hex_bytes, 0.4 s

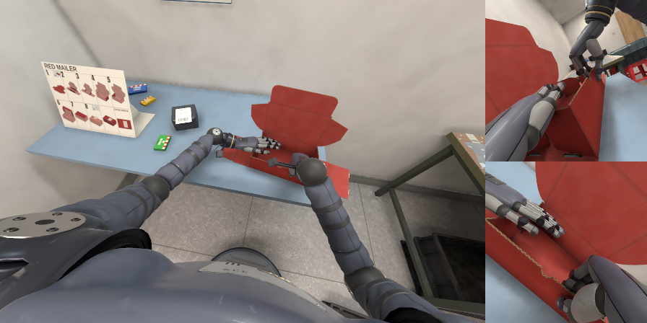R 194 549 334, 1 100 4, 27 -4 96, 0, tips 15 37 123, 20 50 124, 3 49 124, -12 47 120, -28 49 109. L 79 590 430, 54 82 -20, -84 54 -10, 28, tips 53 -105 75, 27 -143 96, 4 -153 102, -17 -145 97, -40 -123 85. Base. Camera 1406, 0 82 58, 100 0 0

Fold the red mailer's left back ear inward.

800800800800800800FFF8008008008008008008008008008008008008008008007F87F3834800800800AF882A8187FE800800800800800800800800800800800800800800800
